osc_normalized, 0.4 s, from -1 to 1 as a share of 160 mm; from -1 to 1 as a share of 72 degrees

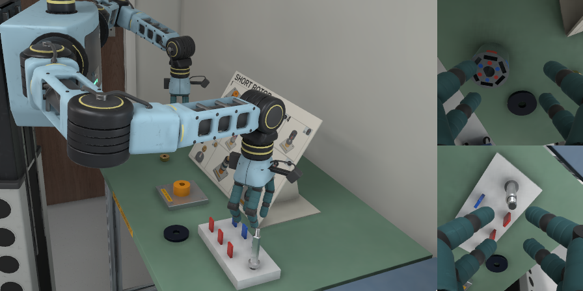R 461 -323 147, 0 0 -100, -53 -85 0, 28, tips 19 -22 130, 19 22 130, -19 21 130, -19 -22 130. L 322 311 101, 0 -1 -100, 0 -100 1, 61, tips 19 39 131, 19 -39 131, -19 -39 131, -19 39 131. Base. Camera 307 -1137 677, 9 90 -42, 100 -8 5

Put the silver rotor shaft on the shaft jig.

[0.000, 0.000, 0.000, 0.000, 0.000, 0.000, 0.37, 0.000, 0.000, 0.000, 0.000, 0.000, 0.000, 0.000, 0.000, 0.000, 0.000, 0.000, 0.000, -0.029, 0.098, -0.092, 0.000, 0.000, 0.000, -0.11, 0.000, 0.000, 0.000, 0.000, 0.000, 0.000, 0.000, 0.000, 0.000, 0.000, 0.000, 0.000, 0.000, 0.000, 0.000]
